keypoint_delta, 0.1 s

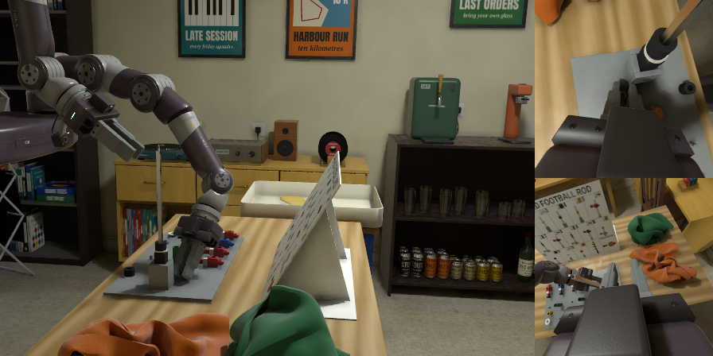R -249 150 981, 77 61 -17, -22 0 -98, 26. L -178 436 1109, -29 76 -58, -90 0 44, 16. Base. Camera 466, 0 20 98, 100 -2 0

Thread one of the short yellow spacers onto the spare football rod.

R500500500500500500500500500 L500468501506501496494500502 B500500500
